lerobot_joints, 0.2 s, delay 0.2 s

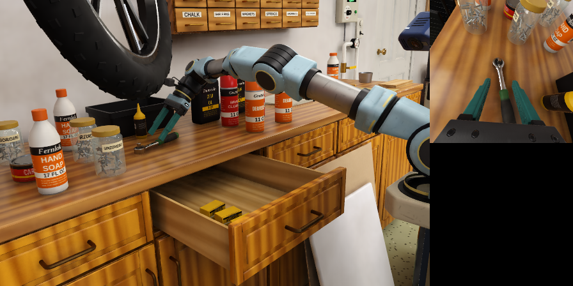R joints 78 64 -33 41 73 82 72, 343 -892 213, 66 -13 -74, -2 -99 15, 49. Torso joints 587. Camera 978 92 516, -64 -71 -29, -73 68 -5
{"j1.pos": 77.8, "j2.pos": 64.3, "j3.pos": -33.1, "j4.pos": 41.1, "j5.pos": 73.1, "j6.pos": 81.6, "j7.pos": 71.5, "grip.pos": 61, "t1.pos": 586.8}

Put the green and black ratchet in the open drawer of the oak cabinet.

{"j1.pos": 76.4, "j2.pos": 66.7, "j3.pos": -35.0, "j4.pos": 40.5, "j5.pos": 75.6, "j6.pos": 80.5, "j7.pos": 71.2, "grip.pos": 55, "t1.pos": 587.5}
